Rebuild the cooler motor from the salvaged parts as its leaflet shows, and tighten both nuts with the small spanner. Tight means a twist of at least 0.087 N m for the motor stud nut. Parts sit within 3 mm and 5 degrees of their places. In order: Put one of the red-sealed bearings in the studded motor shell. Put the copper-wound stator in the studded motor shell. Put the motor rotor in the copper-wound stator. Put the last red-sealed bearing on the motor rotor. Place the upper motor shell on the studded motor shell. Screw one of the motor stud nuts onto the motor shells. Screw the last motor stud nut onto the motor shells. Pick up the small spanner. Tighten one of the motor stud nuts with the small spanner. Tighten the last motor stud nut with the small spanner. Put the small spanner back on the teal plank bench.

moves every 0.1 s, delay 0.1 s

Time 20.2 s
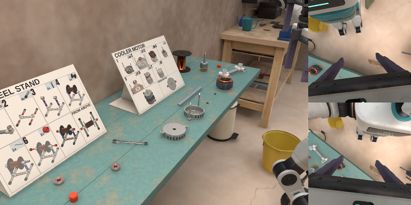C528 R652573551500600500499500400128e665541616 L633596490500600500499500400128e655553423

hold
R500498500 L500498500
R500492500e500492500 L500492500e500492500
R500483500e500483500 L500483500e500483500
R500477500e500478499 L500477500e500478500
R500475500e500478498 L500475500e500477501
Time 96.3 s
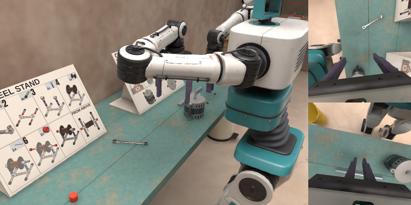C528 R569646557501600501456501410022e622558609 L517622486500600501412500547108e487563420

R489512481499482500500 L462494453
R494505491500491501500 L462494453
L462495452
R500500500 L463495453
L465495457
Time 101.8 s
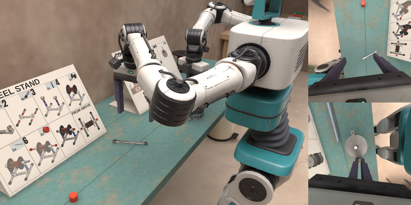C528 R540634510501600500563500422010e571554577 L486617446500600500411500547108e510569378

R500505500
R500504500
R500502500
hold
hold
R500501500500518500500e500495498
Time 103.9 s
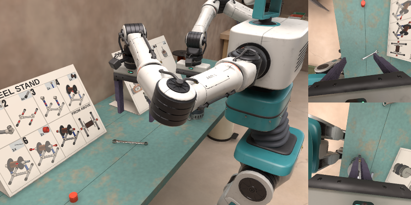C528 R540636510500600500418500557009e572541572 L486617446500600500411500547108e510568378

R500501500500555500500e503485491
R500501500500555500500
R500501500500555500500
R500501500500556500500
R500501500500556500500
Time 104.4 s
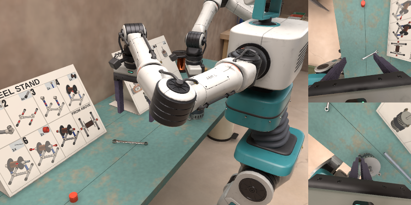C528 R540637510500600500508500600009e573534567 L486617446500600500411500547108e510569378

R500501500500555500500
R500501500500555500500e504481481
R500501500501554500500
R500501500501549500500
R500501500500541500500
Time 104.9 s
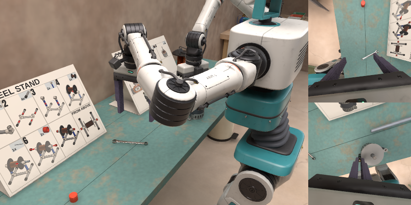C528 R540637510500600500590500544009e575525559 L486617446500600500411500547108e510568378

R500501500500524500500
R500501500500508500500
hold
hold
R500501500500500500515
R500501500500500500506
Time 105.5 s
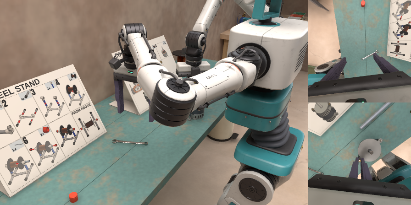C528 R540637510500600500599500515009e577521555 L486617446500600500411500547108e510568378

R500501500500499500500
hold
hold
hold
R499500500500490500500
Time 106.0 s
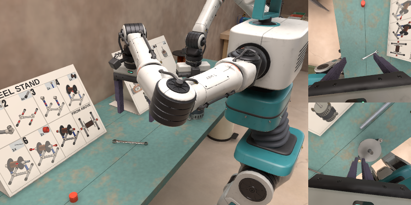C528 R540637510500600500599500515015e576521555 L486617446500600500411500547108e510568378

R500500500500474500500
R500500500500460500500
R500500500500450500500
R500500500500446500500
R500500500500445500500
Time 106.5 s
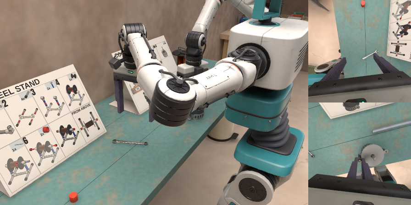C528 R540637510500600500576500565015e575526560 L486617446500600500411500547108e510568378

R500500500500445500500
R499500500500445501500
R499500500500445501500
R500500500500445500500
R501500500500445500500e498512508
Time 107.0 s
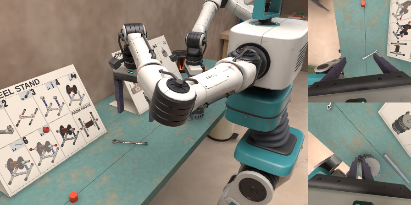C528 R539637510500600500482500598015e573536568 L486617446500600500411500547108e510568378

R500500500500444500500
R500500500501444500500 L500500500
R500500500500445500500
R500500500500445500500
R500500500500445500500
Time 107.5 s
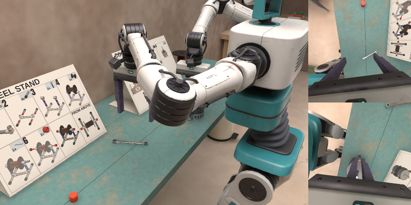C528 R540637510500600500406500533015e572543573 L486617446500600500411500547108e510568378

R500500500500445500500e498508501
R500500500501445499500
R500499500501445500500
R500500500500445500500
R500500500500445500500
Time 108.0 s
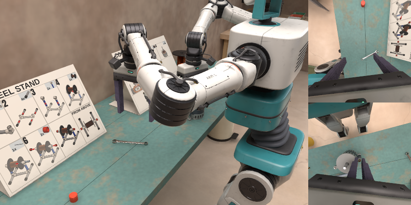C528 R540636510500600500424500435015e571548575 L486617446500600500411500547108e510568378

R500500500500444500500
R500500500500444500500e499506501
R500500500500445500500
R500500500501448500500
R500500500501453500500
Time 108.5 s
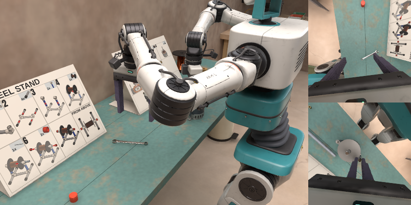C528 R539636510500600500518500402015e571553577 L486617446500600500411500547108e510568378

R500500499500467500500
R500500500500485500500
hold
hold
R500500500500500500493
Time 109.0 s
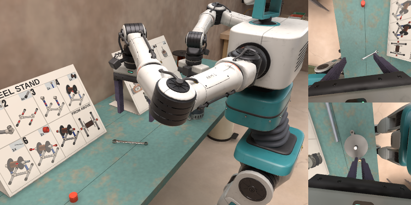C528 R540636510500600500563500422015e570555577 L486617446500600500411500547108e510568378

hold
hold
hold
hold
hold
R500500500500503500500
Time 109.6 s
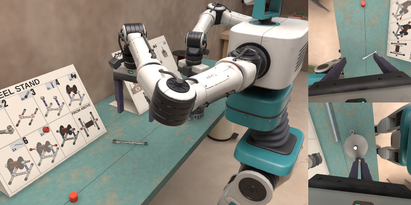C528 R540636510500600500563500422009e570555577 L486617446500600500411500547108e510568378

R500500500500518500500
R500500500500534500500
R500500500500546500500e501491498
R500500500500552500500
R500500500500555500500
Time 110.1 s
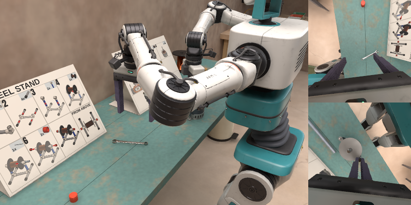C528 R540636510500600500513500401009e571554577 L486617446500600500411500547108e510568378

R500500500500555500500
R500500500500555500500e501490497
R500500500500556500500
R500500500500556500500
R500500500500555500500e502489497
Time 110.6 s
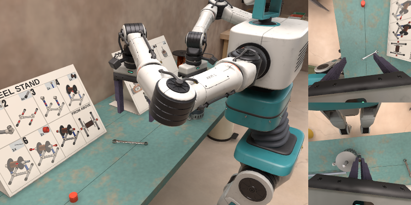C528 R540636510500600500420500440009e571549575 L486617446500600500411500547108e510568378

R500500500500555500500
R500500500500555500500
R500500500500555500500
R500500500500555500500e502486494
R500500500500556500500
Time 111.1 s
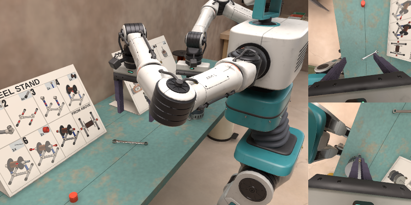C528 R540636510500600500408500538009e572544573 L486617446500600500411500547108e510568378

R500500500500555501500
R500500500500555500500
R500500500500555500500
R500500500500555500500e503483488
R500500500500555500500
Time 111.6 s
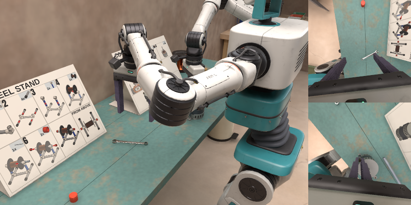C528 R540637510500600500487500599009e573536569 L486617446500600500411500547108e510568378

R500500500501556500500
R500500500501556500500
R500500500500555500500
R500500500500554500500
R500500500500549500500
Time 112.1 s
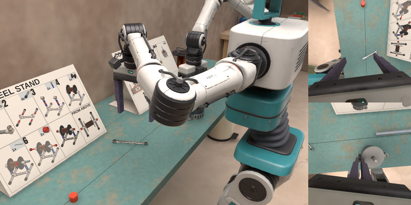C528 R540637510500600500580500561009e575527562 L486617446500600500411500547108e510568378

R500500500500541500500
R500500500500524500500
R500500500501508500500
hold
R500500500500500500500
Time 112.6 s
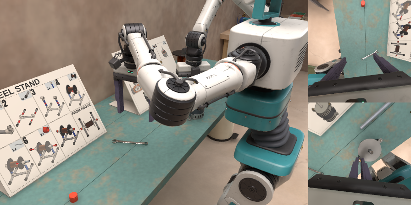C528 R540637510500600500599500515009e576522556 L486617446500600500411500547108e510568378

R500500500500500500506
hold
hold
hold
R500500501500497500500
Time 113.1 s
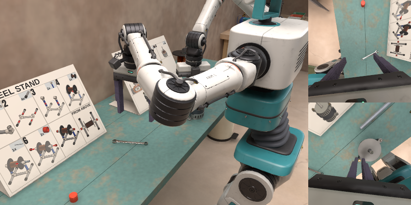C528 R540637510500600500599500515015e576522556 L486617446500600500411500547108e510568378

R500500500499482500500
R500500500499466500500
R500500500500454500500
R500500500500448500500
R500500500500446500500
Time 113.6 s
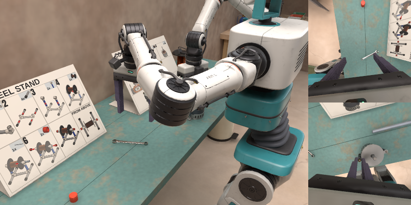C528 R540637510500600500576500565015e575526561 L486617446500600500411500547108e510568378

R500500500500445500500
R499500500500444501500e497514511
R499500500500445501500
R500500500500445500500
R501500500500445500500
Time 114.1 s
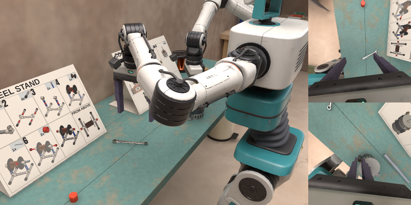C528 R540636510500600500482500598015e573535568 L486617446500600500411500547108e510568378

R500500500500445500500
R500500500500445500500e498512506
R500500500500445500500
R500500500500444500500
R500500500500444500500
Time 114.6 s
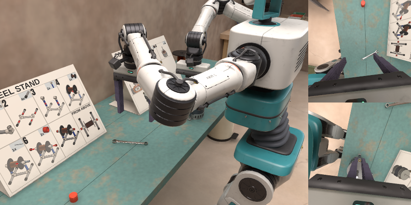C528 R540636510500600500406500534015e572543573 L486617446500600500411500547108e510568378

R500500500500445500500e499509504
R500500500500445500500
R500500500500445500500
R500500500500445500500
R500500500500445500500
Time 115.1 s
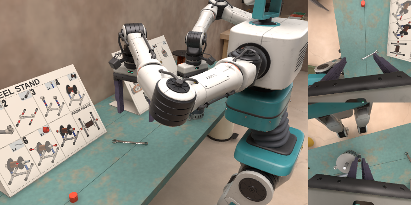C528 R540636510500600500424500435015e571549575 L486617446500600500411500547108e510568378

R500500499500445500500e499506502
R500500500500445500500
R500500500500444500500
R500500500500445501500
R500500500500451501500
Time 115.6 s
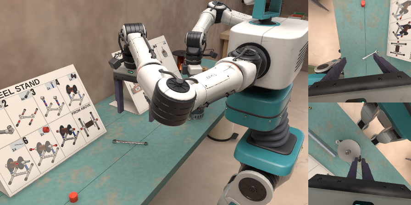C528 R540636510500600499518499402015e571554577 L486617446500600500411500547108e510568378

R500500500500459500500
R500500500501475500500
hold
R500500500500499500500
hold
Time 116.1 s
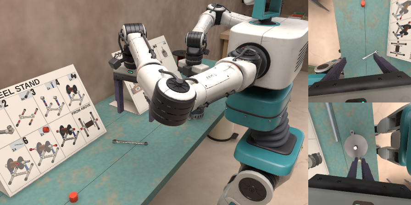C528 R540636510500600500563500422015e570556577 L486617446500600500411500547108e510568378

hold
R500500500500500500493
hold
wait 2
R500500500500503500500e500496498
R500500500500518500500
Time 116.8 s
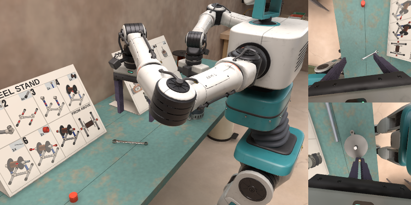C528 R540636510500600500563500422009e570556577 L486617446500600500411500547108e510568378

R500500500500534500500
R500500500500546500500
R500501500500552500500
R500501500500555500500e501490498
R500501500500555500500
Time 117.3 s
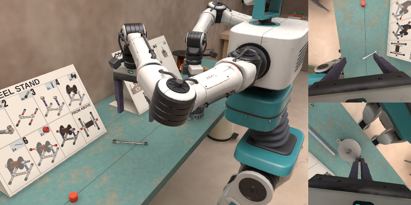C528 R540636510500600500503500400009e571554577 L486617446500600500411500547108e510568378

R500501500500555500500
R500501500500556500500
R500501500500556500500e501490496
R500501500500555500500
R500501500500555500500
